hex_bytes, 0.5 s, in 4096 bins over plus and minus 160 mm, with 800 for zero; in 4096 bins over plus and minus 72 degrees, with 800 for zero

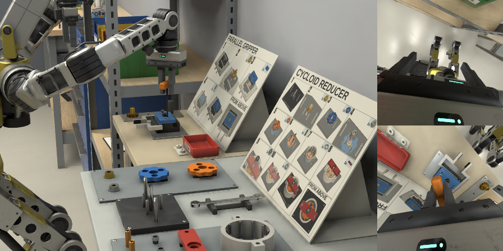R -69 448 1822, 0 100 0, -92 0 39, 17. L -422 361 2205, 0 100 0, 38 0 -92, 110. Base. Camera 584, 0 29 96, 100 1 0

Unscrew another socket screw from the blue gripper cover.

7FA80A7F17FC80219FFF0800800800800800800000800800800
